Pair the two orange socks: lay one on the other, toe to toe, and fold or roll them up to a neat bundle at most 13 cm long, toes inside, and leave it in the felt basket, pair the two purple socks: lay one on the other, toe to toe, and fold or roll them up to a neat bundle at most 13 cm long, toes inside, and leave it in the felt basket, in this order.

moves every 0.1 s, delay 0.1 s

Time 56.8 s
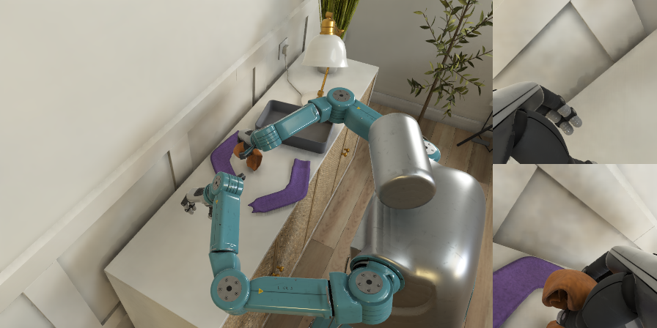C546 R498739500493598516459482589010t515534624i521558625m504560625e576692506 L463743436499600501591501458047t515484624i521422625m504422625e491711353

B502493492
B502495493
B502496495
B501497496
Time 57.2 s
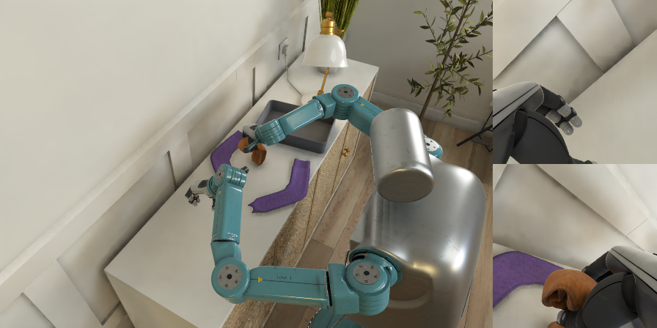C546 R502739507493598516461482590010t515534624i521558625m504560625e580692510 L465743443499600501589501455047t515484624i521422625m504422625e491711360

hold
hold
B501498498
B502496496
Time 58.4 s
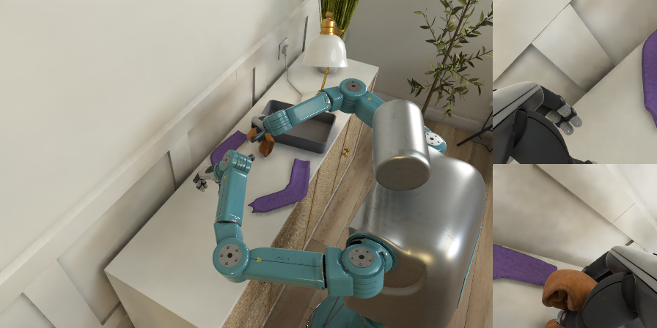C546 R511739520494598517466482592010t515534624i521558625m504560625e589692519 L470743459499600501587501450047t515484624i521422625m504422625e491711374

B504491489
B503491490
B502492491
B502494492
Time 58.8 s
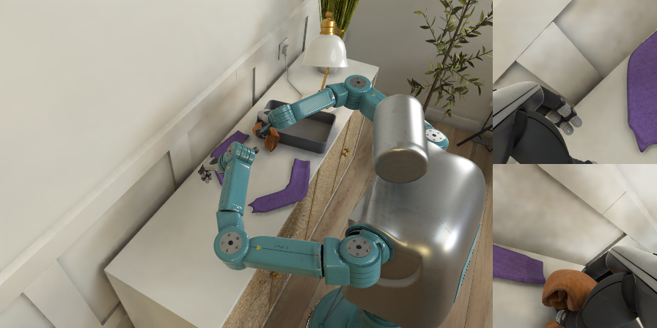C546 R516739528495598517469482594010t515534624i521558625m504560625e594692524 L474743468499600501585501448047t515484624i521422625m504422625e491711383

B502495493
B502496495
B501497497
hold
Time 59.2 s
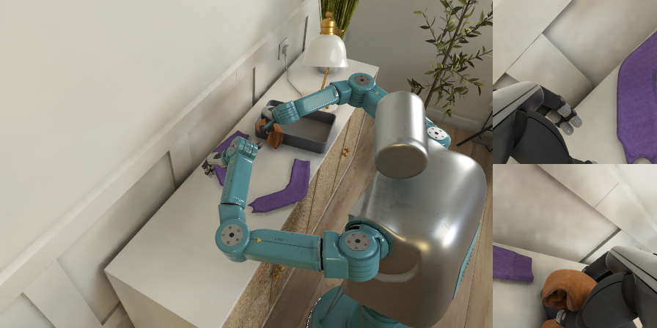C546 R519739532495598517471482594010t515534624i521558625m504560625e597692527 L476743473499600501584501446047t515484624i521422625m504422625e492711388

B501498498
B502496495
B502494492
B502494492
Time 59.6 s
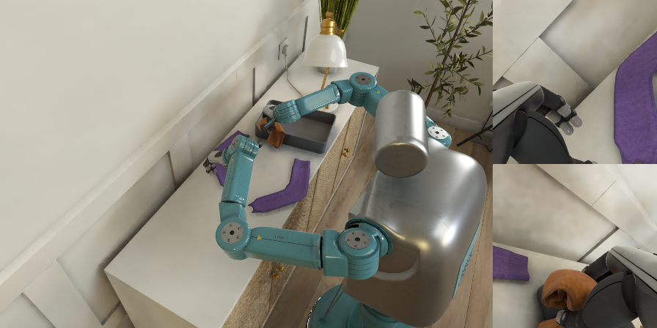C546 R520739533495598517472482594010t515534624i521558625m504560625e599692529 L477743475499600501584502445047t515484624i521422625m504422625e492711390

B502495494
hold
hold
hold
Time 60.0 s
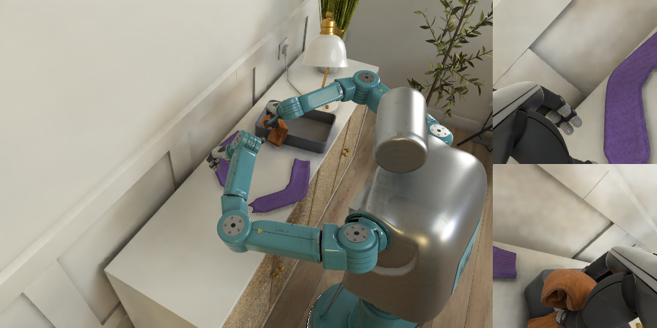C546 R524739538495598517474482595010t515534624i521558625m504560625e602692531 L479743481499600501583501444047t515484624i521422625m504422625e493711394

hold
hold
R499489501
R497476503
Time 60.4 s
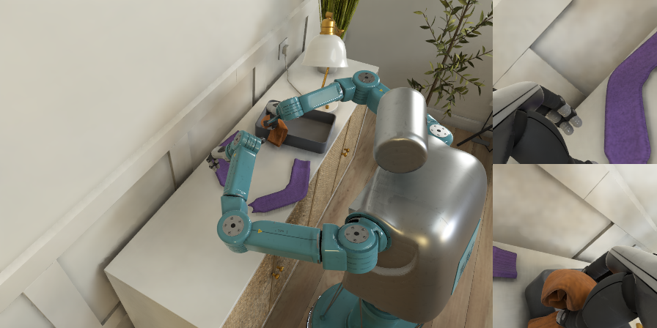C546 R524739538495598517474482595010t515534624i521558625m504560625e602692531 L479743480499600501583501444047t515484624i521422625m504422625e493711394

R496467509
R496467515
R497477525
R498491532
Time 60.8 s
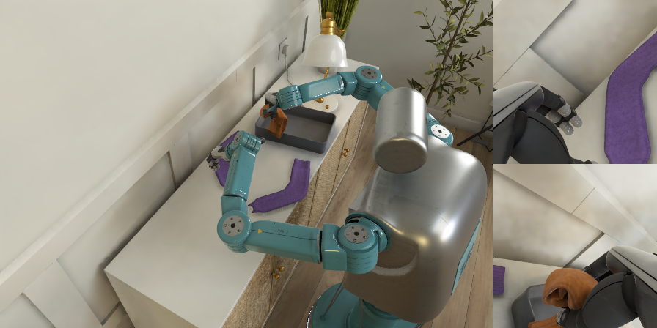C546 R522727542495598517474482595010t515534624i521558625m504560625e602687530 L479743480499600501583502444047t515484624i521422625m504422625e493711394

R499508529
R499520521
R500527511
R501529505
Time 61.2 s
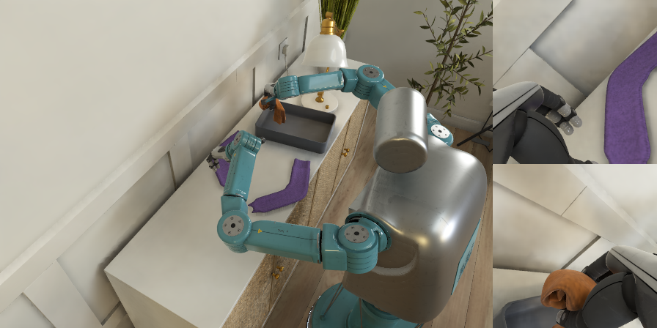C546 R522729553496599517474483595010t515534624i521558625m504560625e603688532 L479743480499600501583502444047t515484624i521422625m504422625e493711394

R504529505499500500500
R508526509498500500500
R512523513497500500500
R514521515497500499500
